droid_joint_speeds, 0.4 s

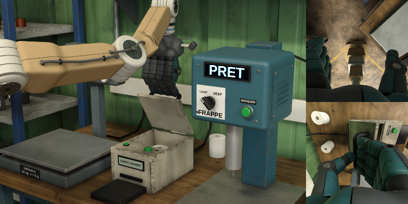R joints 55 67 44 -137 115 16, 515 -699 1151, 1 -1 -100, -71 71 -1, 2, tips 0 -18 180, 43 10 183, 14 10 183, -14 10 183, -43 10 183. L joints 99 0 25 21 -116 118, 659 -24 1230, 0 0 -100, 0 -100 0, 156, tips 0 97 180, 43 -93 183, 14 -93 183, -14 -93 183, -43 -93 183. Torso joints 571. Camera -1014 -406 1504, 96 -15 -25, -16 -99 -2

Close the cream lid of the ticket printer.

[-0.45, 0.16, 0.63, 0.43, -0.07, 0.39, 1.00, 0.000, 0.000, 0.000, 0.000, 0.000, 0.000, 0.000, 0.000, 0.000, 0.000, 0.000, 0.000, 0.000, 0.000, 0.000, 0.00, 0.00, 0.00, 0.00, 0.00, 0.00, 0.00, 0.000, 0.000, 0.000, 0.000, 0.000, 0.000, 0.000, 0.000, 0.000, 0.000, 0.000, 0.000, 0.000, 0.000, 0.000, 0.000]
